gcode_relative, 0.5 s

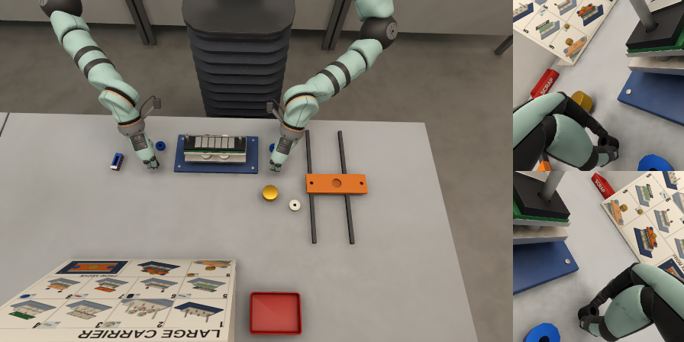R 463 -232 18, 0 0 -100, 94 34 0, 5, tips 13 27 104, 13 52 105, 5 37 53. L 465 115 17, 0 0 -100, -94 35 0, 6, tips 13 -25 105, 13 -50 106, 5 -38 53. Base. Camera 814 41 792, -39 2 -92, -1 100 3

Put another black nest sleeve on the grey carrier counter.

T1 G91 G1 X0.0 Y0.0 Z0.0 A0.0 B0.0 C0.0 S8.1
T1 M100 (thumb) -1.2 -8.7 1.1
T1 M100 (index) -1.5 8.4 1.3
T1 M100 (middle) 0.1 -0.2 1.7
T2 G91 G1 X0.0 Y0.0 Z0.0 A0.0 B0.0 C0.0 S8.7
T2 M100 (thumb) -0.9 8.3 1.3
T2 M100 (index) -1.0 -8.6 1.9
T2 M100 (middle) 0.0 0.0 1.0
